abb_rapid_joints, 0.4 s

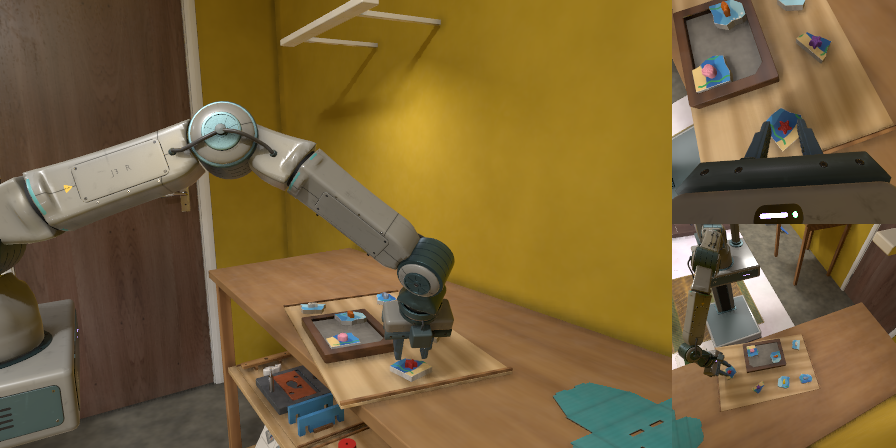R joints 15 65 -19 68 -122 -63 -121, 701 -171 49, 24 47 -85, 89 -45 0, 37. Torso joints 555. Camera 212 -793 423, 48 86 -17, 87 -49 -4
MoveAbsJ [15.3,64.9,-18.9,67.8,-122.0,-62.6,-121.4], vmax, fine, tool0;
g_MoveTo 36.7;
Set_torso [554.9];

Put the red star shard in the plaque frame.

MoveAbsJ [15.3,66.3,-18.4,67.5,-121.4,-61.4,-122.1], vmax, fine, tool0;
